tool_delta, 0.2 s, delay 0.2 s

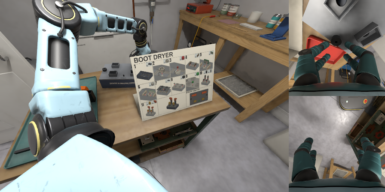R 413 288 -9, 0 100 0, -74 0 67, 112, tips 19 -66 131, 19 66 131, -19 66 131, -19 -66 131. L 9 359 594, 18 97 18, -71 0 71, 36, tips 19 26 131, 19 -26 131, -19 -26 131, -19 26 131. Base. Head 42 48. Camera 472, 0 75 67, 100 0 0

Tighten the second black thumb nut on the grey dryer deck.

R500500500 L503506505489500458499t500500500i500500500m500501500r500499500 B500500500
